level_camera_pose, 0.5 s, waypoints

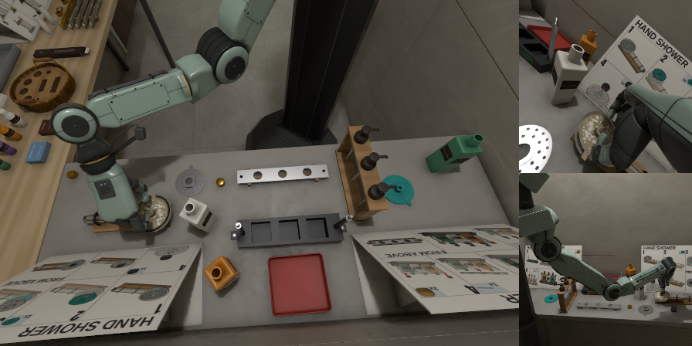R -318 593 150, 1 100 1, 22 1 -98, 19, tips 22 30 129, 23 83 130, 8 52 90, -14 48 80. Base. Camera 1468, -3 92 39, 100 3 0
R421648288501600501522501402019t500500500i500500500m500500500r500500500 B500500500

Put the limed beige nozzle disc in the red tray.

R420656287500600500522500402018t500500499
